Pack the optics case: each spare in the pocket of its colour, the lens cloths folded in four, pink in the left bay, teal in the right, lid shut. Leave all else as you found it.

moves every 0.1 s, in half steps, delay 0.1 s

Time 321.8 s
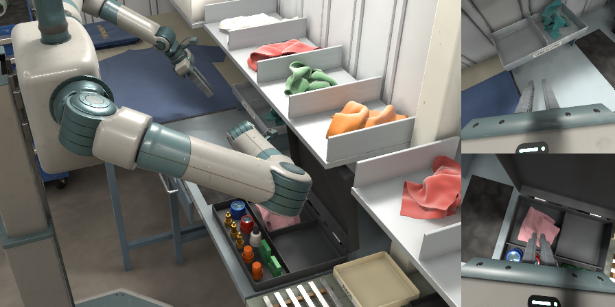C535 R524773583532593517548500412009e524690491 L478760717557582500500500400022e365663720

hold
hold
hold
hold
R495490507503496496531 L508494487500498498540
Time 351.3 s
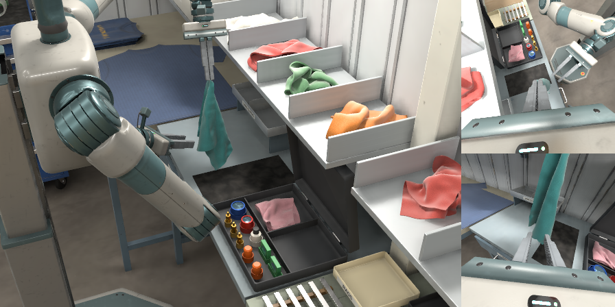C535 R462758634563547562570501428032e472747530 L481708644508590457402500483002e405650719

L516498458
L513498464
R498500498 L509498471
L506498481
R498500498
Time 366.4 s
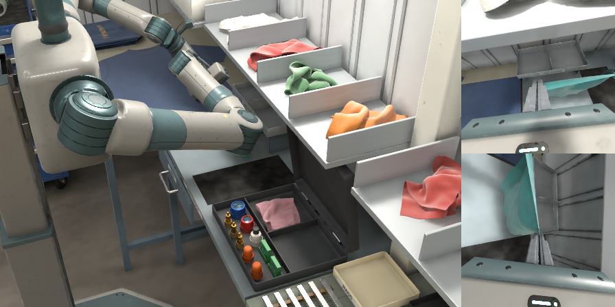C535 R501740662557572540576436506002e500702560 L482738711565573523534500406002e361661720

R470534486499498504500 L472532487499500506500
R460530483497498506500 L460530483497500508500
R451526479496496509500 L451524479496502509500
R443520475496496511500 L445520478496504509500
R440518475496496513500 L441518477496504509500
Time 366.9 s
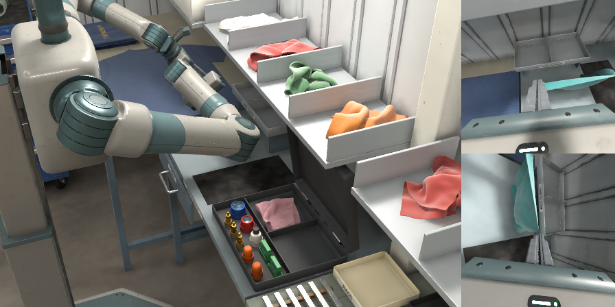C535 R494746659555574540578438508002e498707559 L476744709562575522534500406002e358661719

R438516474496496513500 L437516476496504511500
R438516474496496513500 L438516474496504511500
R438516474495496515500 L437516476498504512500
R438516474493496515500e486516501 L438518474498506512500
R437518476493496515500e486516501 L436522474498506512500
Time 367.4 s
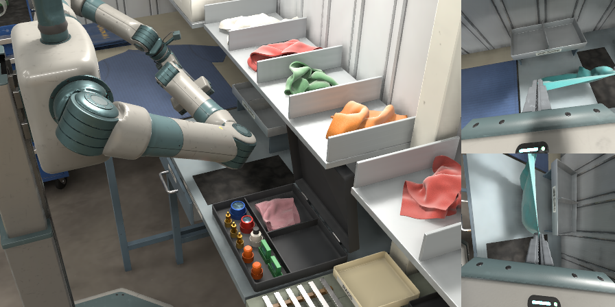C535 R483750655547580539583446512002e496711558 L464748705557580518531500405002e351660717

R438522474493496515500e484518501 L436524474496506511500
R436528474495496517500e482524497 L438528474496504513500
R436528474495496517500 L437530476496504513500
R436530474495496517500 L438532474497506514500
R438532474495494517500 L436532474497506514500
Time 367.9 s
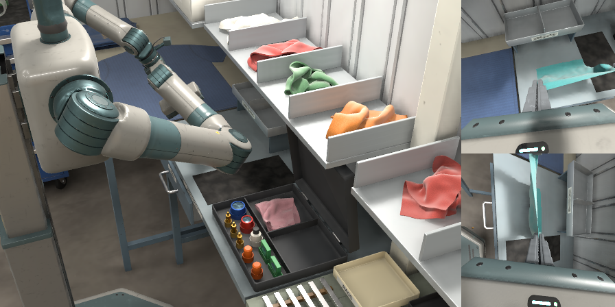C535 R471755650537585537588455516002e492716557 L452753700551585514528500404002e345659716

R438532474495494517500 L438532474497506514500e477500490
R436534472494494519500 L438532474495506515500e477500490
R436532472492496519500 L438534474495504515500e479500492
R436532474492496519500 L436534474495504515500e481498492
R437532476493496517500 L438532474497506514500e483498493
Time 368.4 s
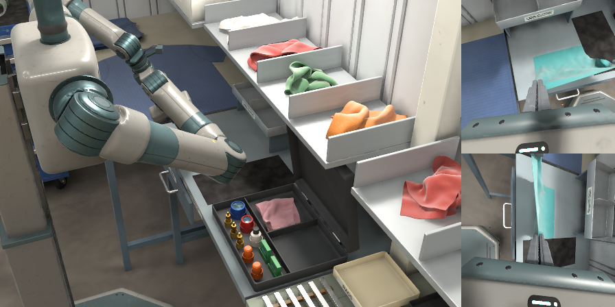C535 R459761646525590534592467520002e489722556 L440760696543590510524499403002e340658714

R445528480495496515500 L445528478498506512500
R455522482496496511500 L456522484498504510500
L472514489
R485506491499498504500
hold
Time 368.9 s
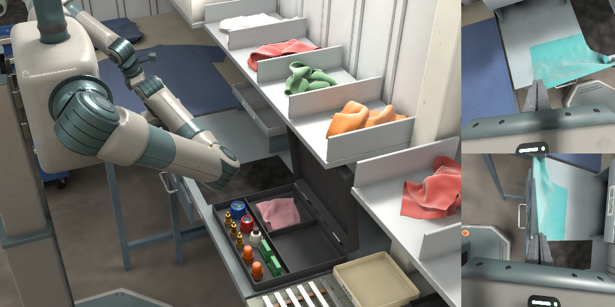C535 R450766643517593532594475524002e485725555 L431765693538592508522499402002e338658713

hold
hold
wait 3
R505500497496500501500 L504500499501504504500
R513502498491500502500 L514504501501510506500
R524504500485500505500 L526508503500516510500
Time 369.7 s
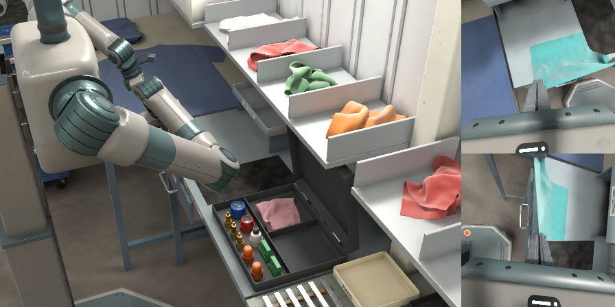C535 R450766643516594531594476524002e486725555 L431765693537593507521500402002e340658714

R534508502480500507500 L535512506499520514500
R542510502478500508500 L541512508499524516500
R544512502476500508500 L543514508499526518500
R545514500479500506500 L543516508499526516500
R544514502480500507500 L543518508499526516500
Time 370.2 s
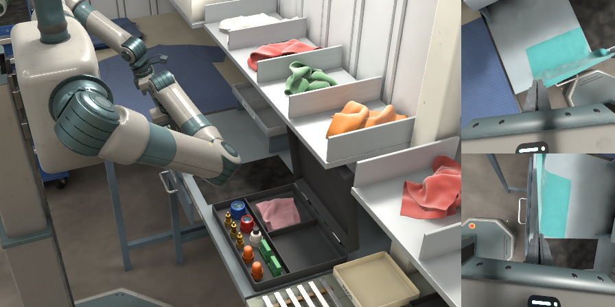C535 R457768644512598519595484527002e487721558 L438768694528596502507500400002e351661717

R544518502484500507500 L543520508501524514500
R544520506486500508500 L543522510502524513500
R544524506489500506500 L541522510504524513500
R544524506489502504500 L541524511504524513500
R544524506491502504500 L541524511504522513500
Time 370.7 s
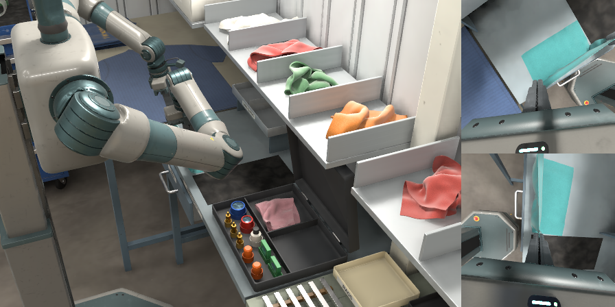C535 R465773645507599508595491528002e488718560 L447773696519598498491499400002e365664720

R544524506491502504500 L540524513504522511500e576510508
R544526506491502504500 L538524513504522511500
R542528506491500504500 L536526513504520511500
R540528503493500505500 L534528512504518509500
R536530503495500503500 L530528512504518509500
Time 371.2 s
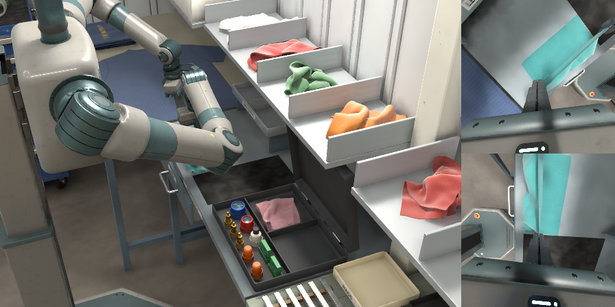C535 R473778647503600502596496528002e487716563 L455778698512599496477499403002e379667721

R534530502496500501500 L526530511505516507500
R532530502496500501500 L526530511505516507500
R532530502 L524530511505514505500
R532532502496502501500 L524530513505514505500
R532532502 L524530513505514505500
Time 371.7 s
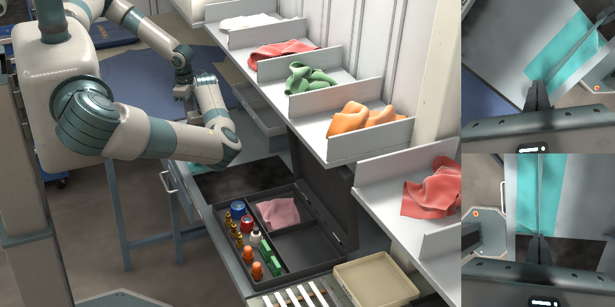C535 R479784649501600499596499528002e486715565 L461784699507600497467499406002e388670721

R532532502 L524528513505514505500
R529526499496500499500 L521526510503512505500
R523520498 L515520509503510505500
R517512497 L507512507
L501506506
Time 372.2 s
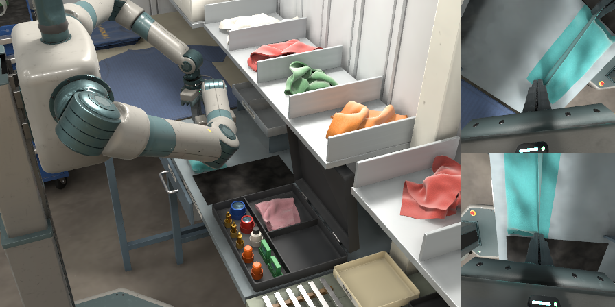C535 R484789650500600497596501528002e485715567 L466789700504600497459499409002e396672720

L497502506504502501500
hold
hold
hold
R503504492 L492502501
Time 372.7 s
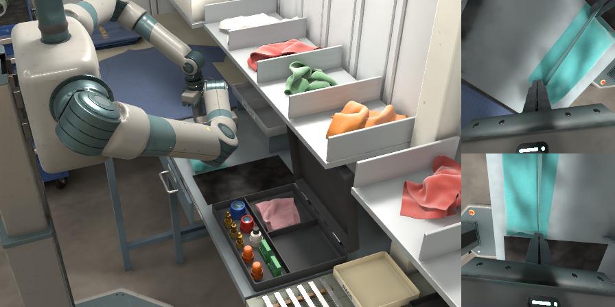C535 R485790650500600497596500528002e484715567 L466789701504600497458499409002e396673719

R501508494 L490508498
R501512496 L487512496
R500512498 L487514496
hold
hold
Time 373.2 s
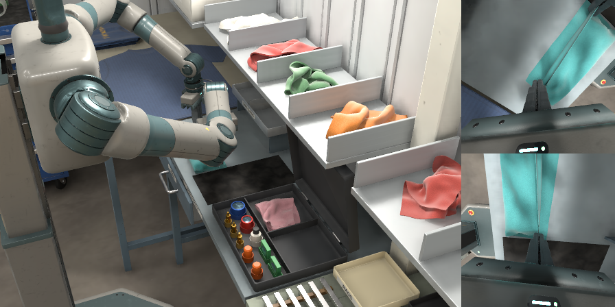C535 R485792651501600497596500528002e483715568 L465792700504600498458499409002e396674719

R499502494500500500500 L494502499
hold
hold
hold
R501500496500500500520 L496498501502500500520
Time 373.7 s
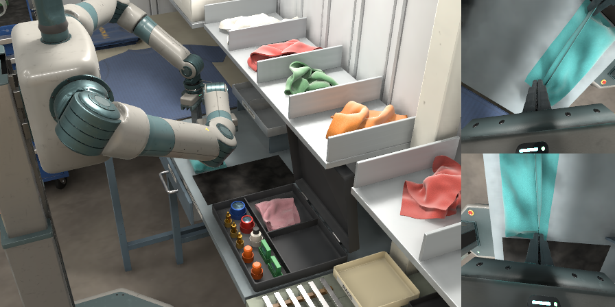C535 R485792651500600497596501528002e483715568 L465792699504600498458499409002e396674719

hold
hold
hold
hold
hold
